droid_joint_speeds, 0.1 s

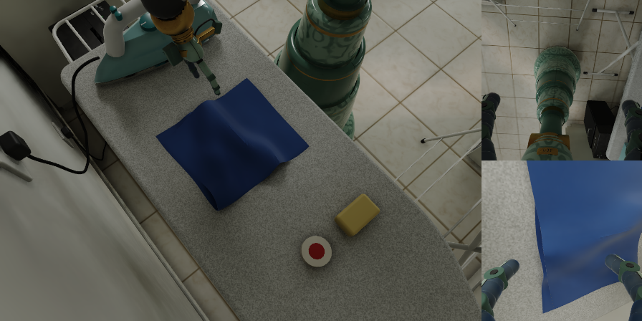R joints 75 141 -118 114 -67 33 131, 60 -464 962, 39 6 -92, 92 -2 39, 62, tips 0 -37 97, 0 36 97. L joints 110 13 -78 88 -73 106 -11, 357 -26 1234, 0 0 -100, 0 -100 0, 83, tips 0 50 96, 0 -49 97. Torso joints 477. Camera 383 -651 1533, -27 23 -94, 63 77 1

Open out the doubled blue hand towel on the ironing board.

[0.34, -0.10, -0.50, -0.45, 0.48, -0.19, -0.80, 0.38, 0.000, 0.000, 0.000, 0.000, 0.050, -0.002, 0.00, 0.00, 0.00, 0.00, 0.00, 0.00, 0.00, 0.00, 0.000, 0.000, 0.000, 0.000, 0.000, 0.000, 0.000]
